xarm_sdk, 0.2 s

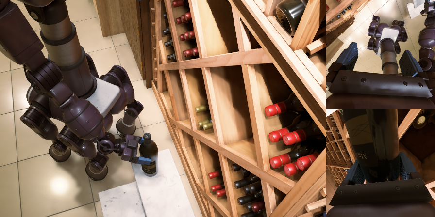R 540 -195 669, 89 36 -29, -38 93 1, 73. L 362 142 1163, 0 0 -100, 0 -100 0, 94. Camera 886 -722 1849, -27 51 -81, 89 45 -1
right.set_servo_cartesian([539.6, -194.7, 668.6, 178.7, 73.3, -159.2])
right.set_gripper_position(660)
left.set_servo_cartesian([361.8, 142.4, 1163.1, -180.0, 0.0, 0.0])
left.set_gripper_position(850)

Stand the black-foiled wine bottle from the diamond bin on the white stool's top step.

right.set_servo_cartesian([539.8, -194.6, 669.5, 179.2, 73.3, -158.5])
right.set_gripper_position(571)
left.set_servo_cartesian([361.5, 142.4, 1163.3, -180.0, 0.0, 0.0])
